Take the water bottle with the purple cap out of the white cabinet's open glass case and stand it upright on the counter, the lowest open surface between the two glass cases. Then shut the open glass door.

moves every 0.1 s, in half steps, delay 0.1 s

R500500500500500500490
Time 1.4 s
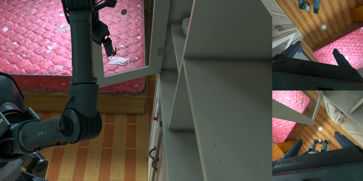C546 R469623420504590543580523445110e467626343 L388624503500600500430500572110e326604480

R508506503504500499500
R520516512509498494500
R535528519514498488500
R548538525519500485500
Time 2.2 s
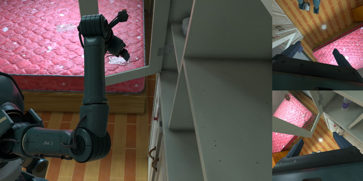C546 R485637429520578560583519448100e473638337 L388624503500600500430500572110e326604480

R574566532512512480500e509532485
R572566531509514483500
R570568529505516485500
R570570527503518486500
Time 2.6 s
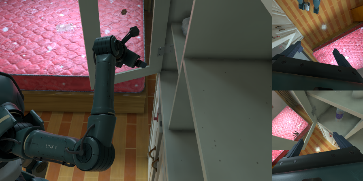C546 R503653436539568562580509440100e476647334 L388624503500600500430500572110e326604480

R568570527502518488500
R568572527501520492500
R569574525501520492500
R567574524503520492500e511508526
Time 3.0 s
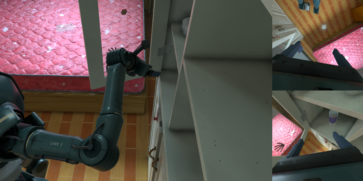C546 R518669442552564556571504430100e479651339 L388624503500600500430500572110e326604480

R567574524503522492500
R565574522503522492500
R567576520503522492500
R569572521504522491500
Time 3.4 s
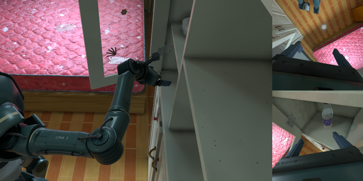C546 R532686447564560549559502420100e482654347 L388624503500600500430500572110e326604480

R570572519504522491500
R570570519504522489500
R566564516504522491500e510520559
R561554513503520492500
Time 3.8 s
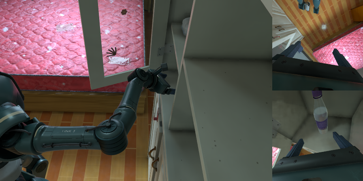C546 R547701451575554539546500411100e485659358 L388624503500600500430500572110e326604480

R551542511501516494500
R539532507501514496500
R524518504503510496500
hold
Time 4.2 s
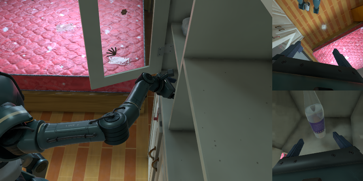C546 R556709453580551532537500407100e485663367 L388624503500600500430500572110e326604480

hold
hold
R506500501
R521502506500502502500
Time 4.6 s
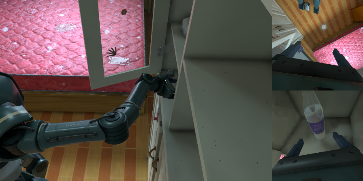C546 R556708453580550532537500407100e486663367 L388624503500600500430500572110e326604480

R539506511500506502500
R556508516500506502500
R565508522498504502500
R563504522
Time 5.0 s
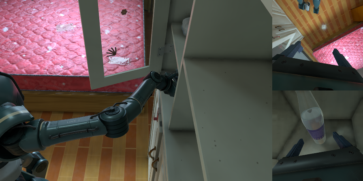C546 R568710456581552528533500406100e484666378 L388624503500600500430500572110e326604480

R554502518500502500484
R540500513
R527500509
R513500504
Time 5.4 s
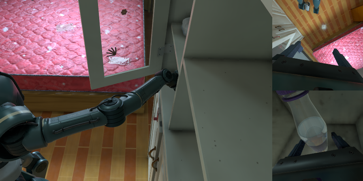C546 R577710459581552528533500405084e481671390 L388624503500600500430500572110e326604480

hold
hold
R500500500500500500469
hold
hold
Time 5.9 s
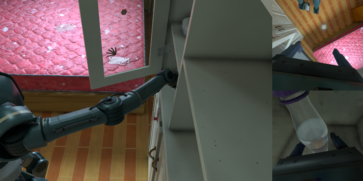C546 R577710459581552528533500405080e481672391 L388624503500600500430500572110e326604480

hold
hold
hold
hold
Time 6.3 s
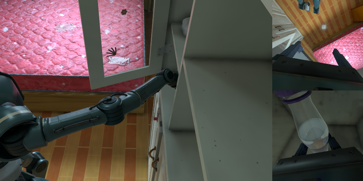C546 R577710460581552528533500405060e481672391 L388624503500600500430500572110e326604480

R502494500
R502488500500500500492
R500478500
R498472500
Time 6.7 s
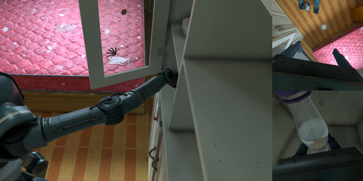C546 R578709460581552528533500405060e481671391 L388624503500600500430500572110e326604480

R498480500
R498492500
hold
hold
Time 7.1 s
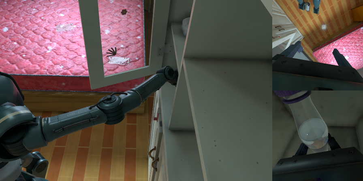C546 R577707460581552528533500405059e481670390 L388624503500600500430500572110e326604480

hold
hold
hold
R482496499500498500504
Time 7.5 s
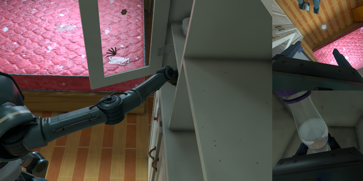C546 R577706459581552528533500405059e481670390 L388624503500600500430500572110e326604480

R464496496
R449496491500498498500e514468446
R435498488500498500500
R422498484500498500500
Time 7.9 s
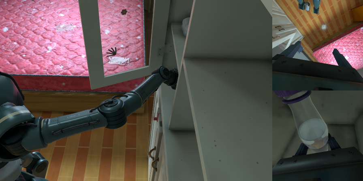C546 R571706459581552529534500406060e483666382 L388624503500600500430500572110e326604480

R412498480500496500500
R405496473
R405496464
R406498457500498500500e498486435
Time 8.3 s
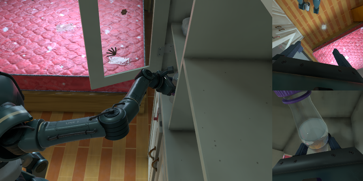C546 R550706453580552531536500407060e485661364 L388624503500600500430500572110e326604480

R412498449
R420496437500498500500
R430496426
R444498415e483510414
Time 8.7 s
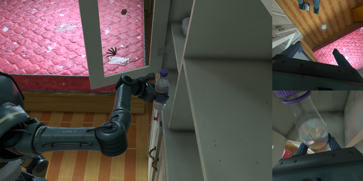C546 R531706441579552532538500407060e484661348 L388624503500600500430500572110e326604480

R460498407500498500500e474514400
R481498401
R502498399
R522498400
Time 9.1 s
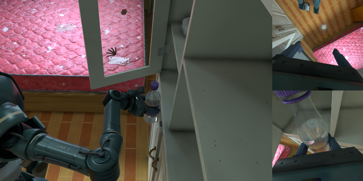C546 R524706420579552533539500408060e476666325 L388624503500600500430500572110e326604480

R540498406
R554498414
R567498423500504498500
R577496435500506498500
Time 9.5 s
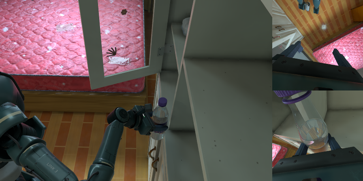C546 R534706401579552533538500408060e466674311 L388624503500600500430500572110e326604480

R583498446500506500500
R582500462500506500500
R576500475
R564502485500504500500
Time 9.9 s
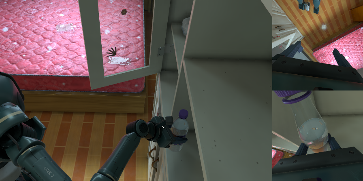C546 R552707390580552529534500406060e467673312 L388624503500600500430500572110e326604480

R552504493500506500500
R539504499
R526502501500502498500
R512500500
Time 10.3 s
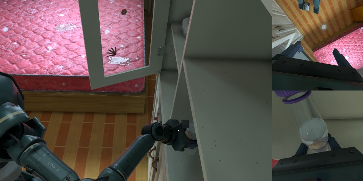C546 R563708388581552527532500405060e471671316 L388624503500600500430500572110e326604480

hold
hold
hold
R500496502
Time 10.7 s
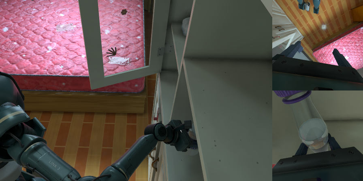C546 R564708388581552527531500405060e471671317 L388624503500600500430500572110e326604480

R500498502
R500504500
R498508500
R498506500
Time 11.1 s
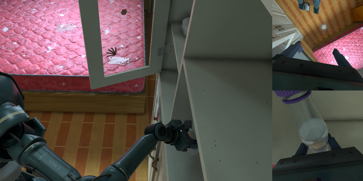C546 R564709388581552527531500405060e471671317 L388624503500600500430500572110e326604480

R498506500
R498506500
R498506500
R500510500
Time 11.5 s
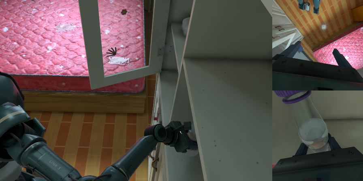C546 R564710388581551527531500405060e471672317 L388624503500600500430500572110e326604480

R500498500
hold
hold
hold
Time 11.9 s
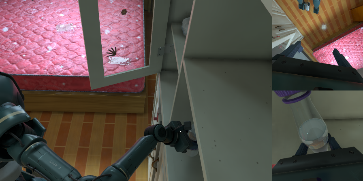C546 R564710388581552527531500405060e471672317 L388624503500600500430500572110e326604480

hold
hold
R500500500500500500520
hold
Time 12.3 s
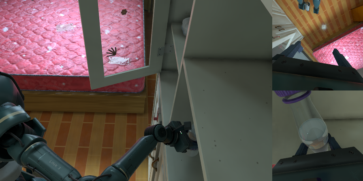C546 R564710388581552527531500405060e471672317 L388624503500600500430500572110e326604480

hold
hold
hold
hold
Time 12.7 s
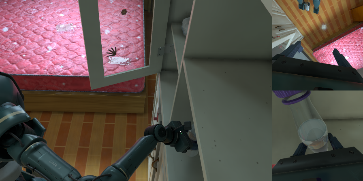C546 R564710388581552527532500405078e471672317 L388624503500600500430500572110e326604480

hold
hold
R490500498500500502526
R471496491
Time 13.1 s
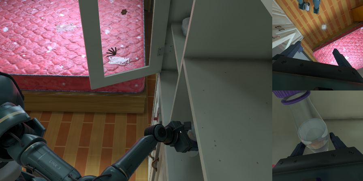C546 R564710388581552527531500405081e471672316 L388624503500600500430500572110e326604480

R452490483
R433486476
R423486474
R423488474
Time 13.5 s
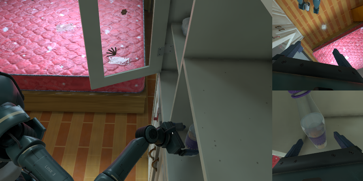C546 R554708385581552527531500405106e465674310 L388624503500600500430500572110e326604480

R433492478500500502500
R448496482
R465500490
R485500495
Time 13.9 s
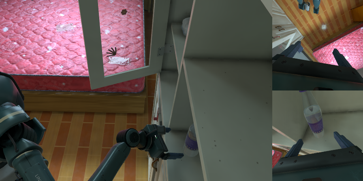C546 R539706380581553527531500405106e456678302 L388624503500600500430500572110e326604480

hold
hold
R487500518497500504460
R469498537497500506460
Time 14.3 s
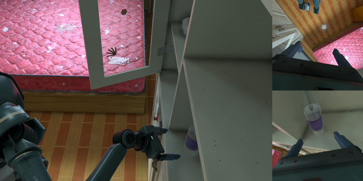C546 R537706380580553527531500405106e455678301 L388624503500600500430500572110e326604480

R453496555499502506460
R441498565499502506460
R432496571499502508460
R427496576499504508460
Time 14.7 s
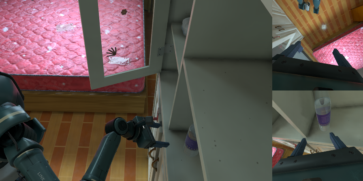C546 R526706392578557525531500405071e463675308 L388624503500600500430500572110e326604480

R423496575499504506460
R422498573497502506460e555464575
R420498571497502506460e554456583
R416498568499502504461e548454594
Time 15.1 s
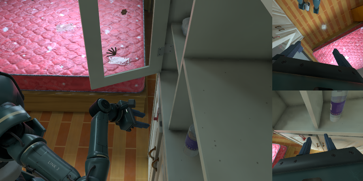C546 R509705409576561522528500404035e476667324 L388623503500600500430500572110e326604480

R414500568499502504500e544462604
R415500566e536462616
R413500565499500504500e526466623
R413498565
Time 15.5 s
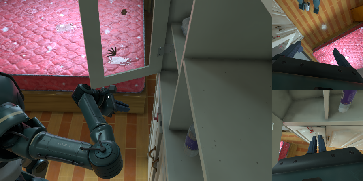C546 R493705422575563521527500404003e482660342 L388624503500600500430500572110e326604480

R413498565499500504500e505474631
R413500565e486454634
R415498566500500502500e466434630
R415498566500502502500e444424628
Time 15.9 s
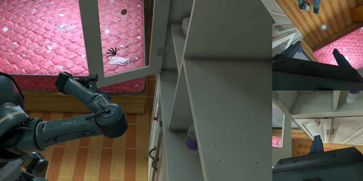C546 R471704438574564521527501404000e481649378 L388624503500600500430500572110e326604480

R416498568e428426619
R418496570502504500500e415434609
R422494573502506500500e415458600
R425492576502508498500e413470590
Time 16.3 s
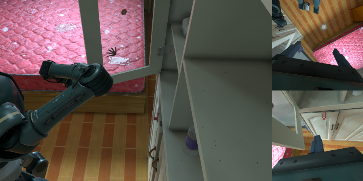C546 R455704451574564519524501403000e468637398 L388624503500600500430500572110e326604480

R434488584505510497500e414486582
R445484588507514497500e412492571
R469480590507522495500e412496561
R496476589510526490500e425512555
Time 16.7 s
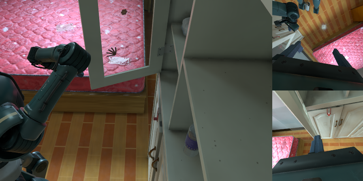C546 R440700471577562513513504401000e443633420 L388624503500600500430500572110e326604480

R529476574510526490500e454520538
R553480552508522491500
R558488529505514493500
R547494513503506496500
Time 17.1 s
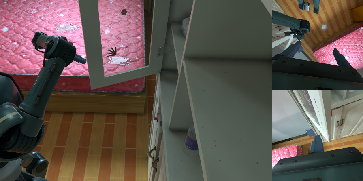C546 R445696485583556502496509400000e437636425 L388624503500600500430500572110e326604480

R528496505
hold
hold
hold
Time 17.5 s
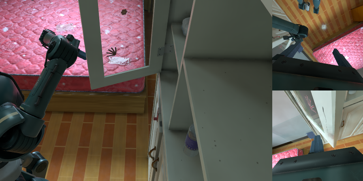C546 R451695487583555500494510401000e438637425 L388624503500600500430500572110e326604480

R507500483
R514500468
R518500459
R519500451498502500500
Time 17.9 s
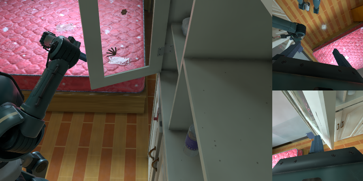C546 R453695482584555501494511401000e441636423 L388624503500600500430500572110e326604480

R525500442496504499500
R533500431496504501500
R543498422498504502500
R552500418496506501500
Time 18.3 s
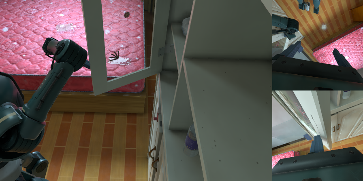C546 R461695467583555498492508401000e451630412 L388624503500600500430500572110e326604480

R557500419496506501500
R561500422496504501500
R566500427498504502500e542486428
R569500431498506502500
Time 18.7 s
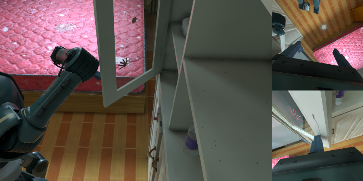C546 R474695449582556494489506401000e462627396 L388624503500600500430500572110e326604480

R573498436498506502500
R576500441498504502500
R581500446498504500500
R584498450498504500500
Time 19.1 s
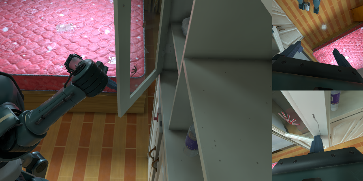C546 R488695438582557491486505401000e468628384 L388624503500600500430500572110e326604480

R587498457498504502500e531528428
R588500461500504502500e537544431
R583500468e535554439
R578500476500502498500e529552452
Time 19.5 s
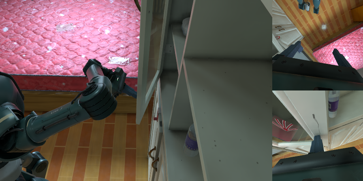C546 R510695428581558488483504402000e477637365 L388624503500600500430500572110e326604480

R566500482500502498500e518538467
R557498488500502500500e512528478
R546498492500502500500e511528484
R540500493
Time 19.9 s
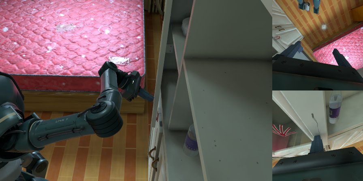C546 R522695425581558487481503402000e480643360 L388624503500600500430500572110e326604480

R533500496
R527498497
R523500498500502500500
R521502498
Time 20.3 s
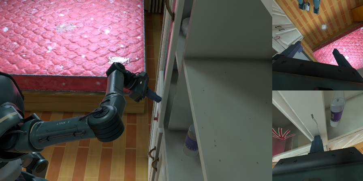C546 R529695424581558486481504402000e481646358 L388624503500600500430500572110e326604480

R516502499
R513500498
R512498500
R510500500e503508496
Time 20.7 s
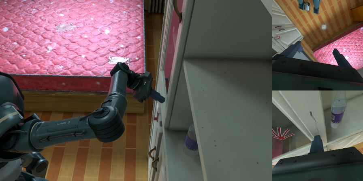C546 R532695423580558486480503402000e481646358 L388624503500600500430500572110e326604480

R506500501e503508496
hold
hold
R475500504500500500540
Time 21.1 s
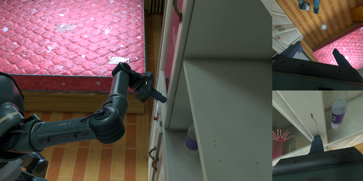C546 R533695423581558486480504402000e482647358 L388624503500600500430500572110e326604480

R448500507500500500540
R427500511500500500540
R414500513500502500540
R412500513500502500540
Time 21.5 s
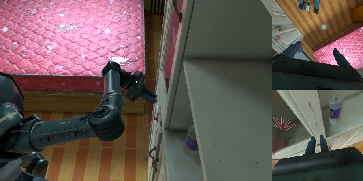C546 R521695425581558486480504402021e481646359 L388624503500600500430500572110e326604480

R421500512500500500540
R435502511500500500540e495488528
R452502508500500502540e494486523
R473500503500500502538
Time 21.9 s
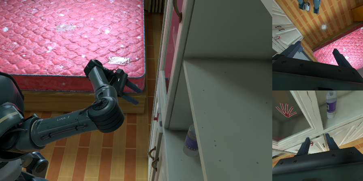C546 R504695428581558486480504402062e480643366 L388624503500600500430500572110e326604480

hold
hold
hold
hold
